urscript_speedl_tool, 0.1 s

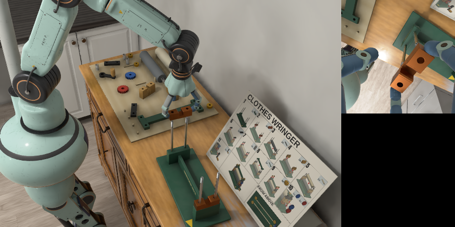R 28 799 925, -5 99 14, 35 15 -93, 75, tips 0 -39 145, 45 21 146, -44 20 146. Base. Camera 1061, 0 67 74, 100 -1 0

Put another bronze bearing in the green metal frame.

speedl(in_tool([0.002, 0.006, 0.006, -0.03, -0.02, 0.09]), a=5)
rq_move(146)
set_thumb([0.000, 0.000, 0.000])
set_index([0.000, 0.000, 0.000])
set_middle([0.000, 0.000, 0.000])
set_base([0.000, 0.000, 0.00])
